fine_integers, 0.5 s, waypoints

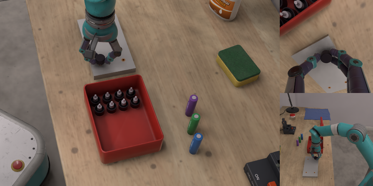R 171 -440 40, 0 0 -100, -31 95 0, 16, tips 0 -17 123, 10 13 124, -10 13 124. Camera -379 -769 832, 53 21 -82, 47 -88 8
17081,-43984,4001,-5011,31006,-40,1643,0,-1745,12302,967,1325,12359,-967,1350,12362

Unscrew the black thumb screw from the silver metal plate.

17123,-43946,4046,-20642,23767,28,0,0,-771,11936,967,905,12161,-967,1050,12162
